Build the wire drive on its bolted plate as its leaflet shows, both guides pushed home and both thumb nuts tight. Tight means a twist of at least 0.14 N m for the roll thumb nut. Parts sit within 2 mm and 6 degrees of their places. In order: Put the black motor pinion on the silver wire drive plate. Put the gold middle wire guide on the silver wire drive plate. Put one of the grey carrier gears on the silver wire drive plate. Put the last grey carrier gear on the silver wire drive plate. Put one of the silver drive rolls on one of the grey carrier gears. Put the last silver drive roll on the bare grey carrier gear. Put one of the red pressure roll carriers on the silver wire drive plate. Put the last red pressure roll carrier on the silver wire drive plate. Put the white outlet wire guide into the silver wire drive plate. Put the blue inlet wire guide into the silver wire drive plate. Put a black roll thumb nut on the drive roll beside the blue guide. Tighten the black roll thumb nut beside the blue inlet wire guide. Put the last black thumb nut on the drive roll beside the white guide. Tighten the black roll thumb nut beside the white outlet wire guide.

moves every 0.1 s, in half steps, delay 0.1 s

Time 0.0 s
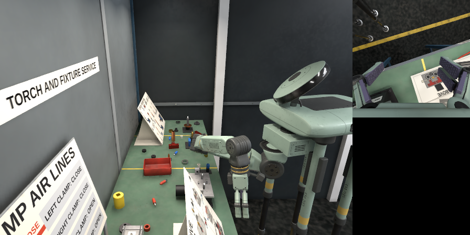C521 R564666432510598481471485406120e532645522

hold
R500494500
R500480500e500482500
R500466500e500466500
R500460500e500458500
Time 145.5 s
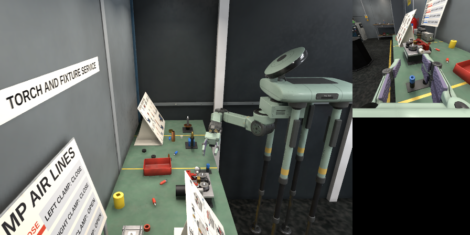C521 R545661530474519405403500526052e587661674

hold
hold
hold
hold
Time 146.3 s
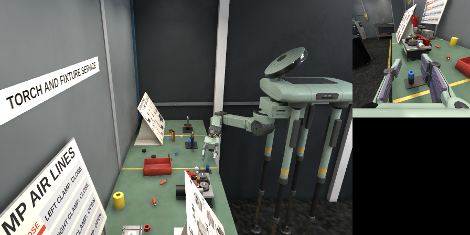C521 R544667529474519405404500526047e586667673

R500530498
R500524500500500500467e502502502
R500514500e500494500
R500508500502500500500e500498502
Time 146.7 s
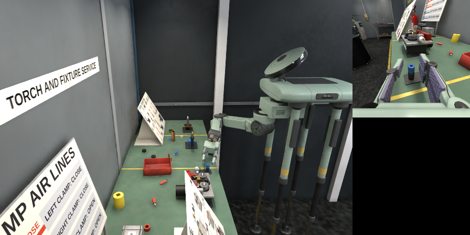C521 R544674529474519405404500526035e586671673

Re500502500
hold
hold
hold
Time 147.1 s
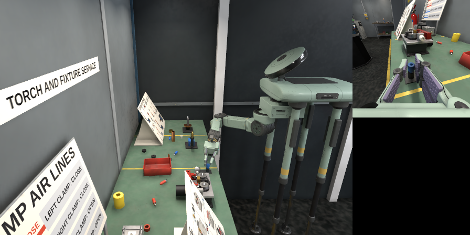C521 R544674529474519405404500526017e586671673

hold
R500498500
R500482500
R500464500
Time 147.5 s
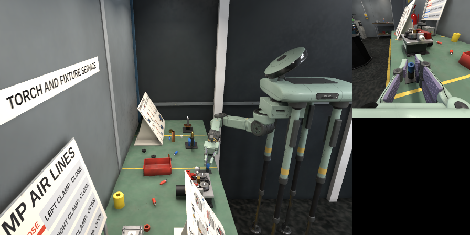C521 R544674529474519405404500526017e586670673

R502458500
R502464500
R500478500
hold
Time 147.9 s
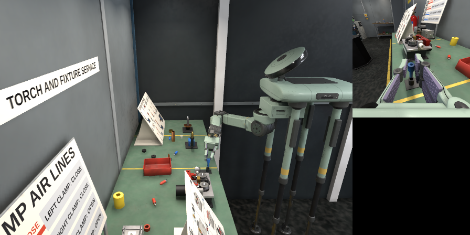C521 R544666529474520405404500526017e585665673

hold
hold
R500482496504502502500
R499464490513504505500
R501452476521506506500e460432470
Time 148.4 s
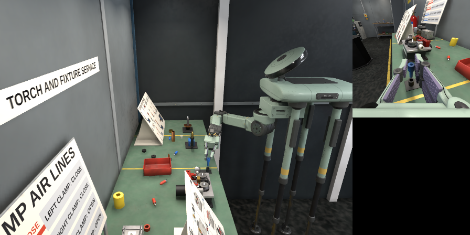C521 R544664528474520406404500527017e585664672

R501442460525508507500
R504434447527510509500
R504434445527510509500
R504442447525510509500
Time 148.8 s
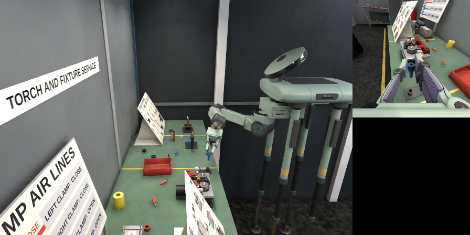C521 R544652521467535412405490531017e574646663

R505452455521508508500
R502464468515506506500e492428451
R502478480510502503500e500450468
R501490490e500476484
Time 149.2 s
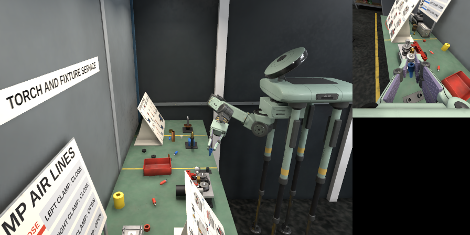C521 R545641511460547421408479534017e569625649

R500498496500500502500e499494494
hold
R500500500500500500500
hold
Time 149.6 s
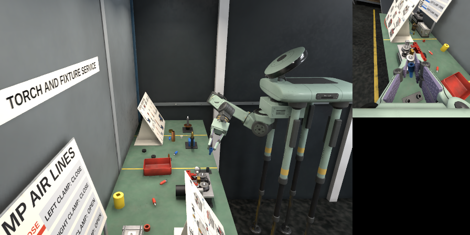C521 R545640509459548422409477534017e569622647

hold
B501501500
B508506500
B521514500
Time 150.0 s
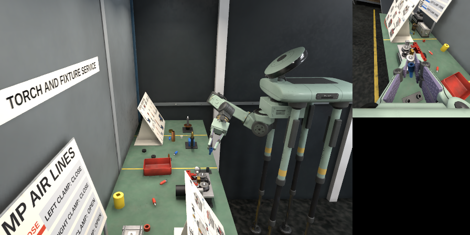C521 R545640509460548422409478534017e569622646

B532522500
B537526500
B534524500
B523516500
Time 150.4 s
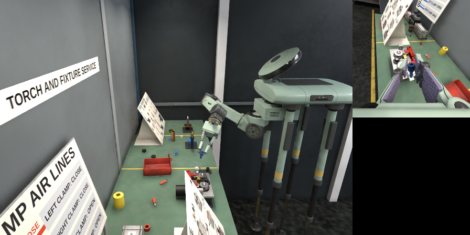C521 R531640499460549422408478534017e557622638

B510506500
hold
hold
hold
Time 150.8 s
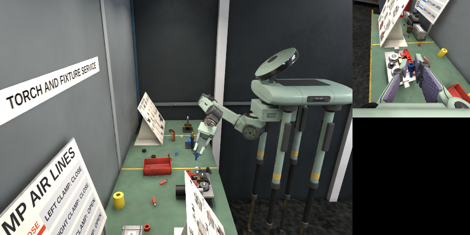C521 R527640497460548422408478534017e551622634

hold
hold
R500496500
R502478496508502503500e494490483
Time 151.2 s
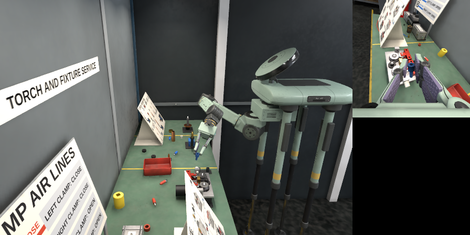C521 R527640497460549422408478534017e551622634

R504458485517506504500e485478457
R511452460523508507500e470472413
R522456433529510511500e461468372
R530476414534512512500e465468339
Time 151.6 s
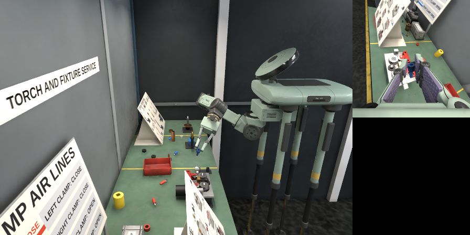C521 R529632491455557431411470534017e547618625

R537494405534512512500e478476325
R541510403534512512500e491490320
R545518404534512514500e505506316
R547524406534512514500e523514318
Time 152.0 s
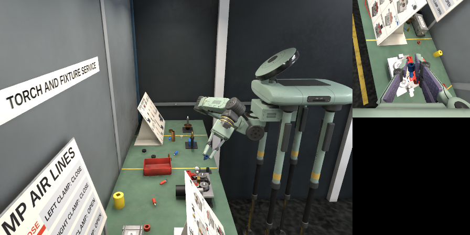C521 R536631471445568452417454531017e542614588

R550528410534512514500e547500335
R556530409534512514500e571488347
R554530413534510514500
R539540419534510514500
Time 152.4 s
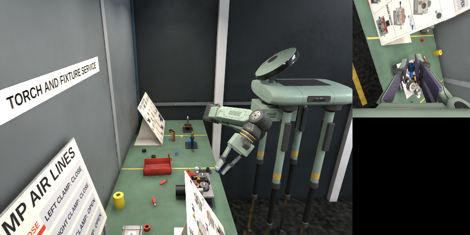C521 R547637451435572475424440524017e551614552

R516552428532510512500
R478568452532510512500
R441574481532510514500
R421572497532510514500
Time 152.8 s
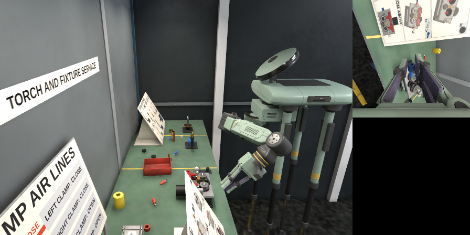C521 R547649439428569499431429513017e568618527

R422566503532510512500
R434552506525508511500
R448540506517504508500
R462528506
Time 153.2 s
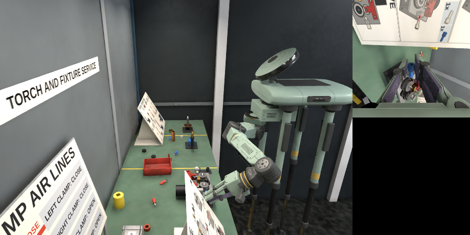C521 R533661440423562518438422502017e573627519

R470520505502500502500
R482512502
hold
hold
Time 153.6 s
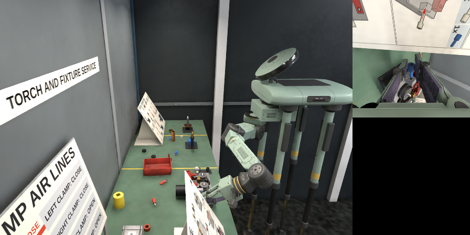C521 R528665440423560520438421500017e572630519

hold
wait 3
R502500502
hold
hold
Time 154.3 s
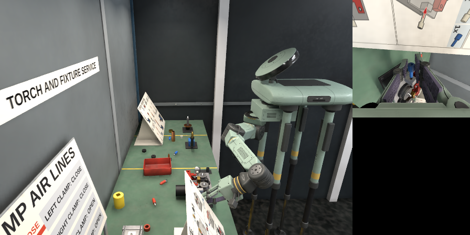C521 R528665441423560520438421500017e571630519

hold
R502502500498502500500
R504504502498504500500
R502502502500504500500
R500500504500502500500
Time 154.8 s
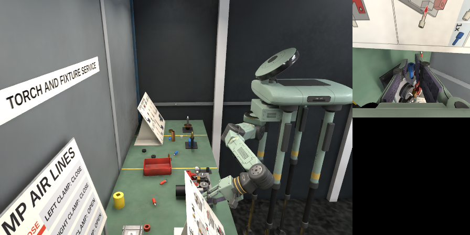C521 R528666441423561520438421502017e572630519

R501500508
R499500512
R500500514
R498500516
